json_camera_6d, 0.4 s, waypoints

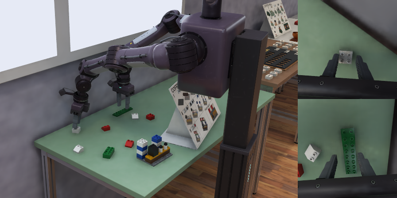R -133 32 2100, -3 92 39, -79 -27 55, 45. L -340 114 1896, -21 88 42, 14 -39 91, 38. Base. Camera 917, 4 -92 -40
{"right": {"position": [-0.133, 0.032, 2.100], "rotation": [-0.614, 0.292, -0.733, -0.789, -0.265, 0.555], "gripper": 0.045}, "left": {"position": [-0.340, 0.114, 1.896], "rotation": [-0.967, -0.252, 0.036, 0.137, -0.394, 0.909], "gripper": 0.038}, "base": [0.000, 0.000, 0.000]}

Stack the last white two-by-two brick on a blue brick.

{"right": {"position": [-0.135, 0.030, 2.108], "rotation": [-0.614, 0.294, -0.732, -0.788, -0.269, 0.553], "gripper": 0.045}, "left": {"position": [-0.340, 0.114, 1.895], "rotation": [-0.967, -0.251, 0.037, 0.137, -0.393, 0.909], "gripper": 0.038}, "base": [0.000, 0.000, 0.000]}
